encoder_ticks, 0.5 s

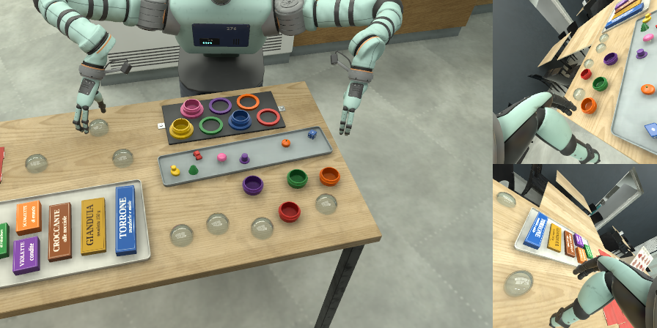R joints 134 94 -97 111 -130 93 -137, 596 -338 931, 0 0 -100, 90 -43 0, 71, tips 13 -3 105, 18 81 106, 4 81 105. L joints 113 99 -75 104 117 -73 39, 600 340 930, 0 0 -100, -96 27 0, 71, tips 13 3 105, 17 -81 106, 3 -81 105. Torso joints 74. Base. Camera 1521 6 1822, -65 5 -76, 4 100 3
3576,3116,944,3307,566,3109,493,71,13,-3,105,18,81,106,4,81,105,3337,3176,1190,3232,3383,1215,2492,71,13,3,105,17,-81,106,3,-81,105,74,0,0,2048

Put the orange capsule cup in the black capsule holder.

3576,3117,944,3309,565,3110,494,71,13,-3,105,18,81,106,4,81,105,3337,3177,1190,3233,3383,1216,2492,72,13,3,105,17,-81,106,3,-82,105,74,5,9,2016
